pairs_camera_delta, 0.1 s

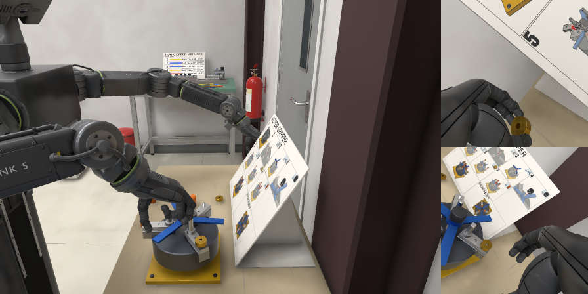R -98 136 547, 1 93 38, 90 -17 40, 51, tips 13 7 104, 20 71 105, 5 71 105, -8 34 55, -18 33 50. L 131 30 1139, 2 93 38, -97 -8 24, 19, tips 14 -22 104, 19 -55 105, 5 -53 105, -8 -34 51, -17 -33 46. Base. Camera 542, -1 -93 -38

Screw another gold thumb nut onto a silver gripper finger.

R: position x=+0 y=+0 z=+0 grip=+1 thumb thumb_x=-1 thumb_y=+0 thumb_z=+0 index index_x=+0 index_y=+0 index_z=+0 middle middle_x=+0 middle_y=+1 middle_z=-1 little little_x=+1 little_y=+0 little_z=-1 | L: position x=-1 y=-61 z=-25 rotation rx=-0.1 ry=+0.0 rz=+0.3 grip=-15 thumb thumb_x=+0 thumb_y=-18 thumb_z=-5 index index_x=-1 index_y=+7 index_z=-2 middle middle_x=-1 middle_y=+9 middle_z=-3 ring ring_x=+0 ring_y=+0 ring_z=-2 little little_x=+0 little_y=+0 little_z=-2 | base forward=+0 left=+0 turn_left=+0.0
